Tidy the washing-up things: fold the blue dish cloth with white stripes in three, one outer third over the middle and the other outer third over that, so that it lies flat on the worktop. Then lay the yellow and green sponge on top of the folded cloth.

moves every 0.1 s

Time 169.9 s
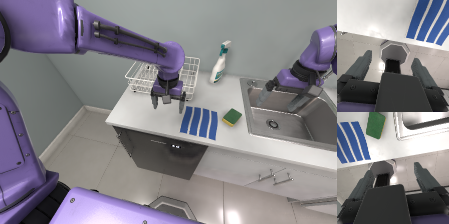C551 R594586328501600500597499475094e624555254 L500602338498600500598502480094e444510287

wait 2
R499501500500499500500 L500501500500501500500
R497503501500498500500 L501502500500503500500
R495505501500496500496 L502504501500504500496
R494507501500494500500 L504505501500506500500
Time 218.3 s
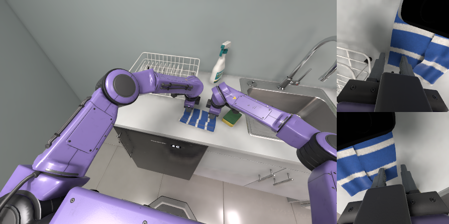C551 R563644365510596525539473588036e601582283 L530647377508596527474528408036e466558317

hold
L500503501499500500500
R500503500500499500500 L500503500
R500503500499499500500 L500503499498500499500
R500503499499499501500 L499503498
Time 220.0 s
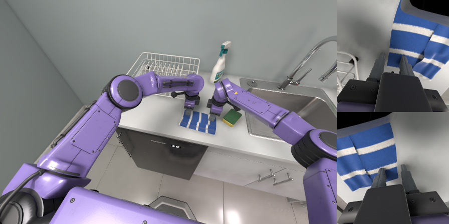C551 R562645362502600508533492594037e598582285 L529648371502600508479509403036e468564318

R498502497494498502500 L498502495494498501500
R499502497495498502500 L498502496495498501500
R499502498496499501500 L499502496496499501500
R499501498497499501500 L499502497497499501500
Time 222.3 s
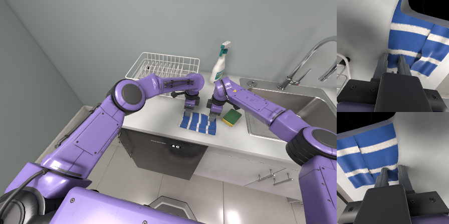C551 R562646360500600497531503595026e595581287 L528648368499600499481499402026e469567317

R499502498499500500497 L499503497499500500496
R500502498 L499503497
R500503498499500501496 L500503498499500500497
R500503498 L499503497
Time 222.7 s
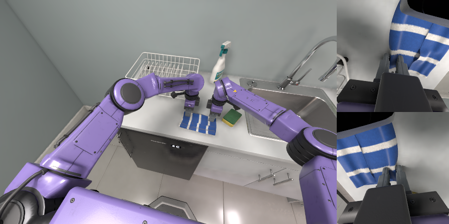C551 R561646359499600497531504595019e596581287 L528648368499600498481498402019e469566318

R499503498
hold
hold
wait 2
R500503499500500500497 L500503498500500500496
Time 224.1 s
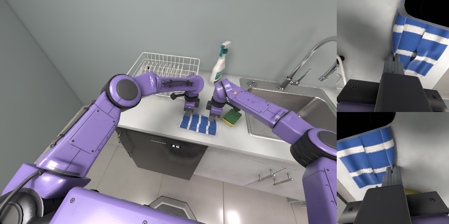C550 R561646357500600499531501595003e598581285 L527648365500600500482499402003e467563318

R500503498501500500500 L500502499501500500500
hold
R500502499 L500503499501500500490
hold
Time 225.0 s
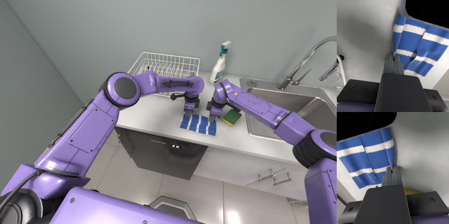C551 R561646357500600500531500595003e599581285 L527648365500600501482501402002e466562318

R500496499503500499500 L499497499503501499500
R500494499504500499500 L499495499504500499500
R499493499504500499500 L500493499504500499500
R499493498505500499500 L500492498505500499500
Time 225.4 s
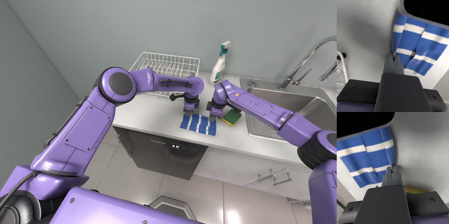C551 R560644356502600505531495595003e601581283 L527647364501600506481506402002e464558317

R500492497505500498500 L500491497505500499500
R500492497506500498500 L500492497506500499500
R499492496506500498500 L499492497507500499500
R499492495507500498500 L498492496507500499500
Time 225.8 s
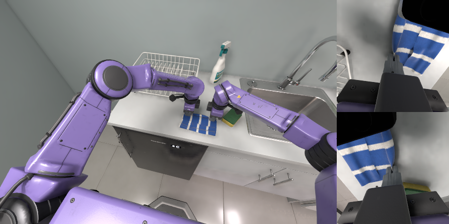C551 R560642355504599511531488594003e604579281 L527644363502599512481513403002e463552316

R498492494507500498500 L498492494507500498500
R499492493507500498500 L498492493507500498500
R498493493507500498500 L498493492507500498500
R498493492507500498500 L499493492507500499500
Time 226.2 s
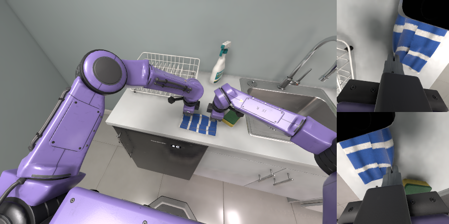C551 R560639352507598521530478593003e608578278 L526641361505597522482523404002e462545314

R497494491506500498500 L498494491507500499500
R497495490506500498500 L497495490507500499500
R497496490506500498500 L497496489506500499500
R496497489506500498500 L497497489505500499500
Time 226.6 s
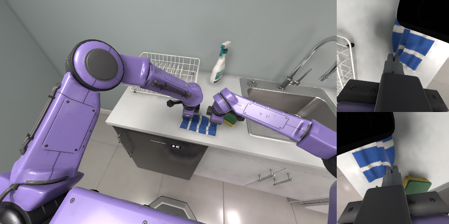C551 R559637349509596528530471591003e611578276 L525639357506595530482531406002e462538311

R496498489505500498500 L497498490505500499500
R497500490504500499500 L496500490504500499500
R497501490503500499500 L496501490503500499500
R498502491 L496502491502500499500
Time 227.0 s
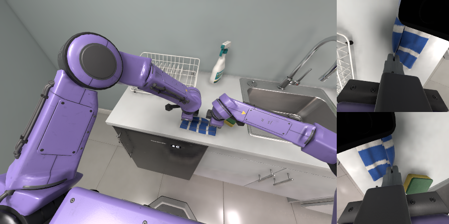C551 R557637345510594533529466589003e613578274 L524639354507594534483535408002e463534307

R498503492 L497502492e501495496
R499503493 L497503492501500500500
R498504493 L498503493
R498504493 L498504494
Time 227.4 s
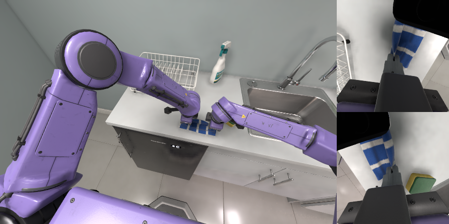C551 R557638342510594533529465589003e614578273 L523640351507593535483536408002e464532305

R498504495 L499503495
R498503496 L499503496
L499502497
R499501499
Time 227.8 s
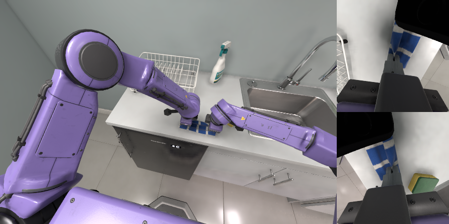C551 R556639341510594533529465589003e614578272 L523641350507593535483536408002e465531305

hold
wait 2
R500500500499500500500 L500500500498500500500
R500501499497500501500 L500501499496500501500
R499502499495500502500 L499502499494500501500
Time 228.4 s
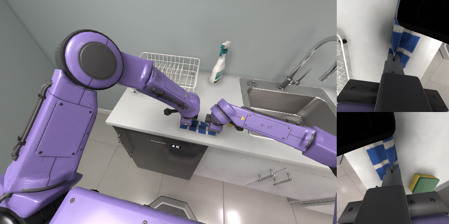C551 R556639341510594532529467590003e614578273 L523641350507594534483535408002e464532306

R499502498493500503500 L499504498493500501500
R500503498491500503500 L500503498492500502500
R500504497490500503500 L499504497490500502500
R500505497489500503500 L499504498489499502500
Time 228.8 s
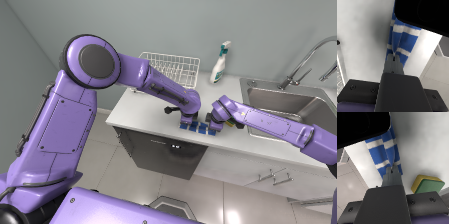C551 R556640341507597524530475592003e613579274 L523642349505596526482527405002e461536309

R499504497490500503500 L499505498489499502500
R499503498490500503500 L499505498489500503500
R500503499490500503500 L500504498490500503500
R500503500491500503500 L500503499491500502500
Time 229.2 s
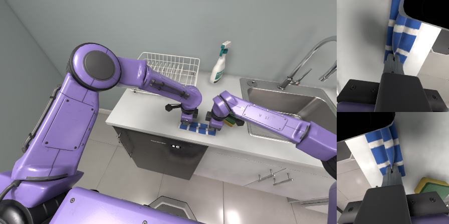C551 R556641340504599512531488594003e611579276 L522644348502599513482513403002e459542313

R500502500492500503500 L500503499492500501500
R500502500494500502500 L500502500493500501500
R500502500496500501500 L499502500495500501500
L500501499497500501500
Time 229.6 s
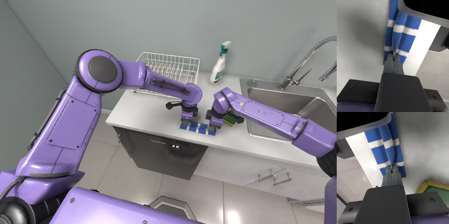C551 R556642340501600502531498595003e609579277 L522645348500600503482503402002e459546315

R500501500499500500500
hold
L500500500
hold
R500499500499500500506 L500500500500500500514
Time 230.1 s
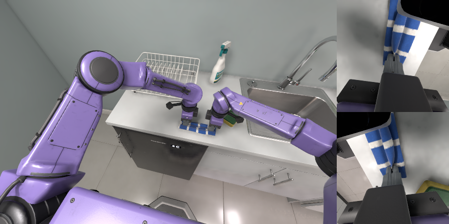C551 R556643340501600501531499595003e609579278 L522645348500600502482502402002e459546316

R500499500498500501500 L500500500498500500506
R500500500496500502505 L499500500496501501503
R500500499493500503500 L499499499493501502500
R499500498490500503505 L499499498491500502505
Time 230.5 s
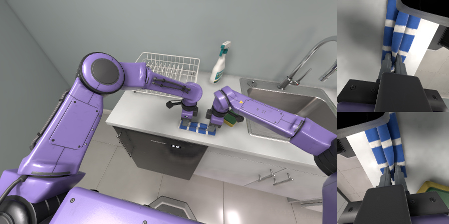C551 R556643341499600498531502595012e608579278 L522645348499600499482499402012e459548316

R498499497489500503500 L500499497490500502500
R498499496489500503505 L500499496489500502506
R498498496490500503500 L499498495490500502500
R498498495491500503507 L498498494491500502506
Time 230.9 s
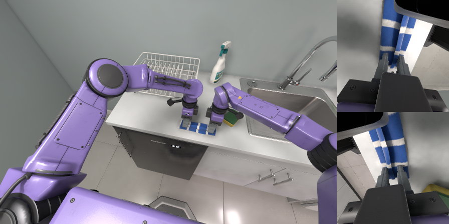C551 R556642340495599483530517594022e605579281 L522645347497599485482485403023e460553317

R498498495493500502500 L498498495492500502500
R498498494494500502504 L498498495493500502505
R499498494495500501500 L499498495495500501500
R499499494496500501505 L499498494497500501504
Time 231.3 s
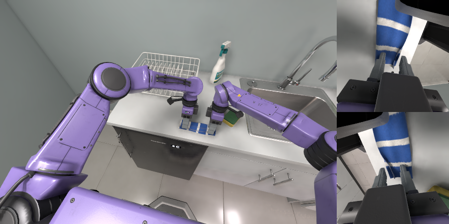C551 R555642338493597476530525592033e603579282 L522644345494597477482476405034e461555318

R498499494 L499498493
R498499494 L498498494
hold
R500499498 L499499498
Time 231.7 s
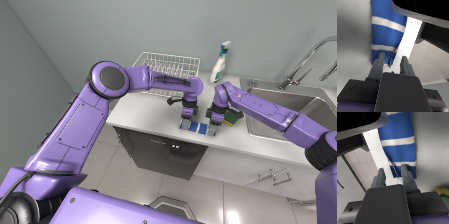C551 R555642336492596474530527592038e604579282 L521643343494597476482475405038e460554318

L500500499
hold
hold
R499499499 L500500499
R499499497501500500500 L500499498
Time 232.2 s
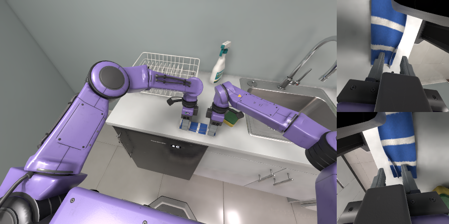C551 R555642336492596474530527591038e604579281 L521643343494597475482475405038e460554318

R498498496502500500500 L499499496e495499501
R499498494502500499500 L498499495501500499500
R499498494502500499500 L498500494502500499500
R499498493502500499500 L498501493503500499500
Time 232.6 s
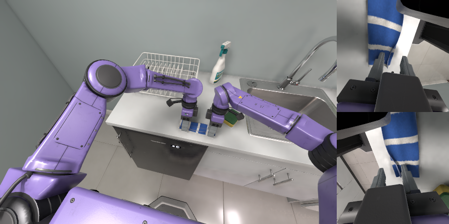C551 R554641334493597476530525592038e605579280 L521643341495597476482476405038e459553318

R499498493504500499500 L498501494504499499500
R499499492505500499500 L497501494505500499500
R498500492506500498500 L498501494506500499500
R498500492506500498500 L498501493506500499500
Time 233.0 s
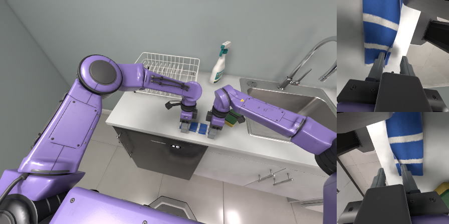C551 R554641332494598481530519593038e608579278 L520644339496598482482481403038e457550317

R498500492506500498500 L499501493506500499500
R499500492506500498500 L498501493506500498500
R499500492506500499500 L499500493506500498500
R500499494506500499500 L499500493505500499500
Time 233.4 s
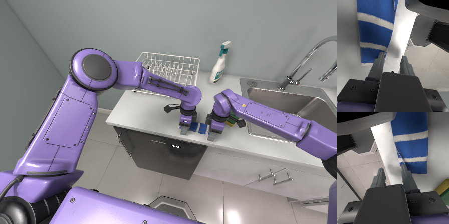C551 R554641329497599489531512594038e611579275 L519644337498599489482489402038e455545316

R499500495505500499500 L499500494505500499500
R499501496504500498500 L498501495504500499500
R498502496503500499500 L498501496504500499500
R499502497502500499500
